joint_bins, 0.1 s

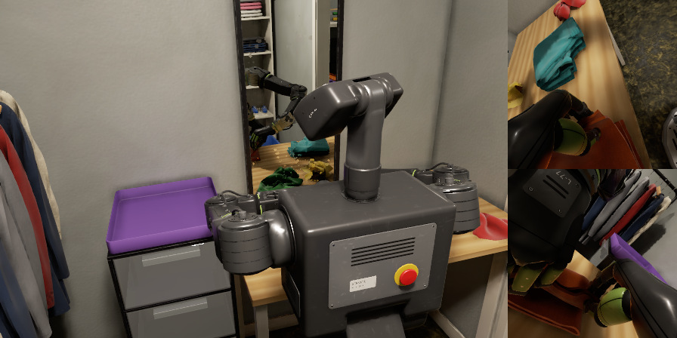R joints 70 41 -86 77 138 -58 -85, 487 -92 871, -4 37 -93, -11 92 37, 3, tips 16 41 123, 21 58 125, 4 59 125, -12 53 122, -27 55 109. L joints 72 5 -89 98 62 -69 25, 357 -129 855, -7 20 -98, -34 92 21, 0, tips 17 -45 122, 19 -61 126, 4 -59 126, -13 -52 121, -28 -54 110. Torso joints 405. Base. Camera -564 313 1580, 90 -18 -40, -22 -97 -6

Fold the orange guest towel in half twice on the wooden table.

128 128 128 128 128 128 128 0 128 128 128 128 128 128 128 128 128 128 128 128 128 128 128 128 129 128 129 127 128 129 0 128 128 128 128 128 128 128 128 128 128 128 128 128 128 128 128 128 128 128
